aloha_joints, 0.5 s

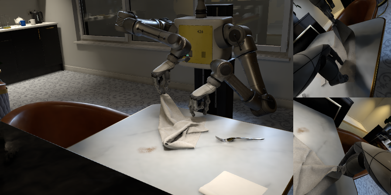R joints 103 21 -87 92 -106 99 -51, 541 64 137, 0 0 -100, 79 -61 0, 0, tips 17 43 134, 18 56 134, 7 48 68, -11 46 60. L joints 10 29 -10 143 42 -100 5, 468 221 37, 0 1 -100, -77 64 1, 22, tips 14 -24 134, 17 -78 136, 7 -47 79, -11 -44 71. Torso joints 602. Camera 1631 878 588, -72 -61 -33, -62 78 -6
[0.171, 0.504, -0.180, 2.491, 0.736, -1.752, 0.089, 0.21, 0.014, -0.024, 0.134, 0.017, -0.078, 0.136, 0.007, -0.047, 0.079, -0.011, -0.044, 0.071, 1.796, 0.363, -1.521, 1.614, -1.851, 1.731, -0.895, 0.00, 0.017, 0.043, 0.134, 0.018, 0.056, 0.134, 0.007, 0.048, 0.068, -0.011, 0.046, 0.060, 0.602]

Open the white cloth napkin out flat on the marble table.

[0.209, 0.597, -0.113, 2.422, 1.080, -1.705, -0.190, 0.21, 0.014, -0.023, 0.134, 0.017, -0.078, 0.135, 0.007, -0.047, 0.081, -0.011, -0.044, 0.071, 1.796, 0.363, -1.521, 1.615, -1.852, 1.731, -0.894, 0.00, 0.020, 0.064, 0.125, 0.021, 0.038, 0.126, 0.007, 0.048, 0.068, -0.011, 0.046, 0.060, 0.602]
